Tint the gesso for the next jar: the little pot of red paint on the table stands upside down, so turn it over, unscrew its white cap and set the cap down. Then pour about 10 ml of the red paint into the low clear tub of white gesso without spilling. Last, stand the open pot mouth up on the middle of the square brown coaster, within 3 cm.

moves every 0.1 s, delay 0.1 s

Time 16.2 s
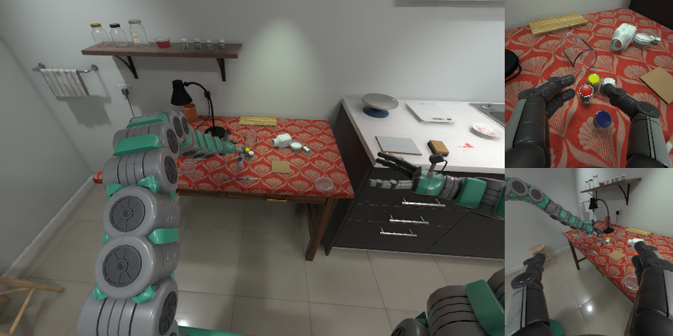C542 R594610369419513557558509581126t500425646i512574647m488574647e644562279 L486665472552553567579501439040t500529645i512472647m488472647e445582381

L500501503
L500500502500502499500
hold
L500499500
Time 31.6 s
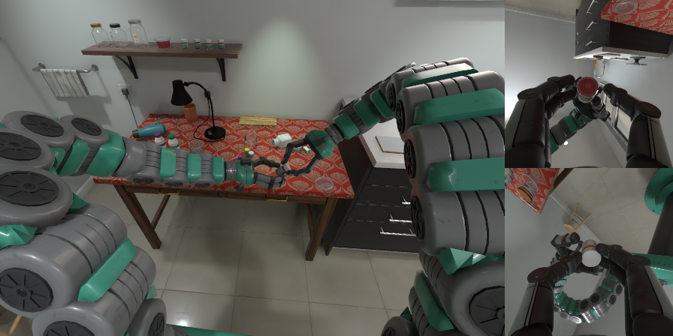C542 R531616380423562484554550433019t500483645i512517646m488521647e574539340 L523621379596521520480500598041t500531645i512472646m488474645e416566339

L501501499503500489500
Ri500479491m500475489 L501501500504500484500m500500501
L501501500504501481500m500506500e491545516
L500502500504501480500e499540521
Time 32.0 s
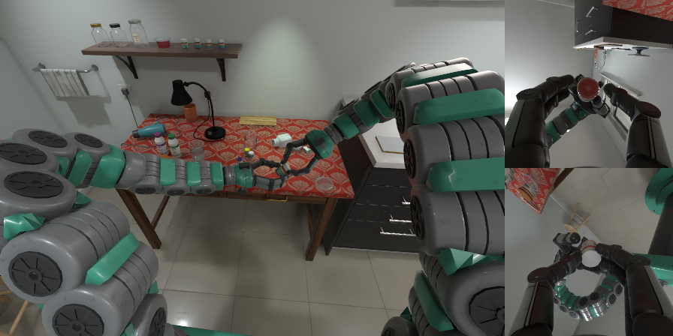C542 R531616381423562484554551433018t500483645i512517646m488520646e574539340 L524621379598506521479500598047t500531646i512471646m488463647e411579341

L500501500504500480500e502541521
L500501501504500480500m500502500e507541523
L501502500505500480500e514538525
L502502500505500480500
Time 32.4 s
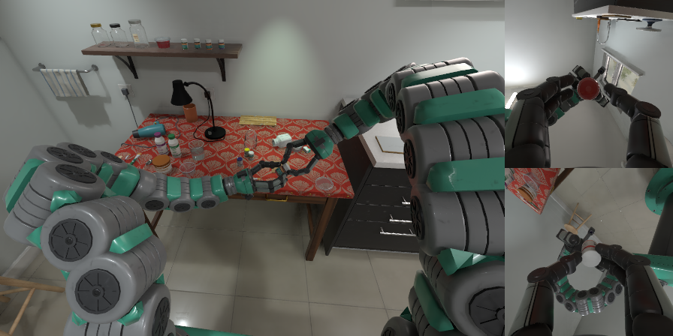C542 R531616381423562484554551433018t500483645i512517646m488520646e574539340 L524621379596478520480501598044t500531646i512471646m488469647e411595349

L502502500504500479500
L502501500504500479500
L502501500504500481500
L502501500503500485500
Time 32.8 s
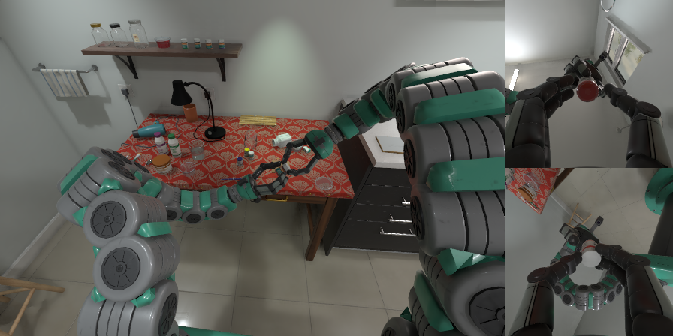C542 R531616381423562484554551433018t500483645i512517646m488520646e574539340 L524621379586451518480500598043t500531646i512471646m488470647e419611358

L502501499502500490500
L501499499
hold
L500500500500500499500
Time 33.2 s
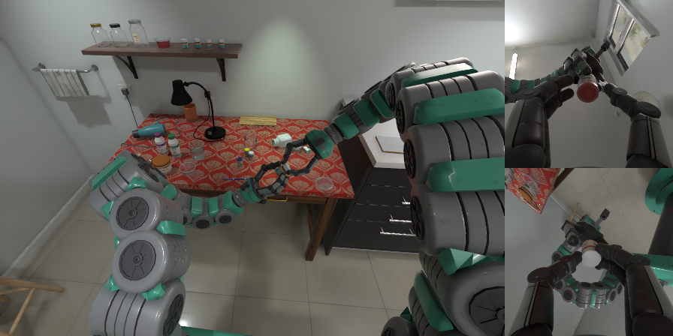C542 R531616381423562484554551433018t500483645i512517646m488520646e574539340 L524621379578439516480500598043t500531646i512471646m488470647e426619363

hold
Lt500495500i500505500m500506500
hold
Lt500495500m500506500
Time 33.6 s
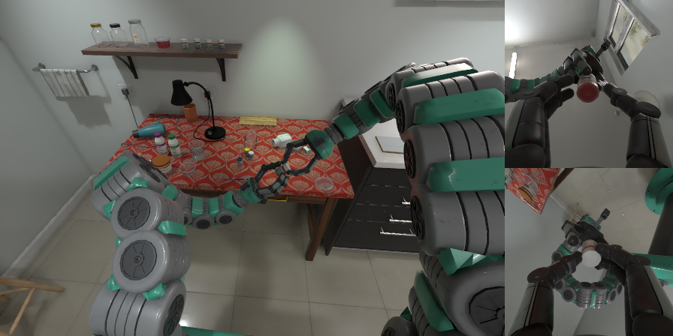C542 R531616381423562484554551433018t500483645i512517646m488520646e574539340 L524621379577438516480500598042t500530646i512471646m488471647e426619363

Lt500495500i500505500m500506500
Lt500495500i500505500m500506500
Lt500495500m500506500
Lt500495500i500505500m500506500
